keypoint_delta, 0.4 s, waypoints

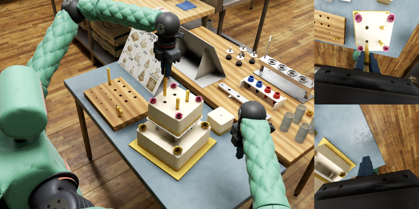R 314 887 727, 0 100 0, 36 1 -93, 0. L 43 717 1005, 0 100 0, 58 0 -81, 14. Base. Camera 1151, 1 66 75, 100 -1 0

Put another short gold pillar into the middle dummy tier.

R499500501500499500500499500 L499573499495499513511500490 B500500500
